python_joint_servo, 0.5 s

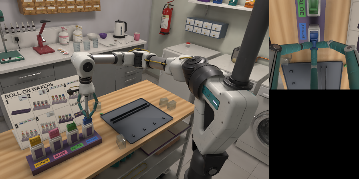R joints 66 62 -61 96 -100 99 -62, 505 -327 168, 0 0 -100, 4 -100 0, 8, tips 0 -11 199, 9 6 199, -8 5 199. Torso joints 442. Base. Camera 395 517 811, -13 -86 -49, -99 11 6
arm.servo_j([1.159, 1.085, -1.059, 1.674, -1.750, 1.724, -1.084])
arm.gripper.move(0.008)
arm.move_thumb(0.000, -0.011, 0.199)
arm.move_index(0.009, 0.006, 0.199)
arm.move_middle(-0.008, 0.005, 0.199)
torso.move(0.442)
base.move(0.000, 0.000, 0.000)

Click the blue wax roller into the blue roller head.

arm.servo_j([1.162, 1.084, -1.058, 1.675, -1.749, 1.727, -1.083])
arm.gripper.move(0.000)
arm.move_thumb(0.000, -0.008, 0.198)
arm.move_index(0.004, 0.002, 0.197)
arm.move_middle(-0.003, 0.002, 0.197)
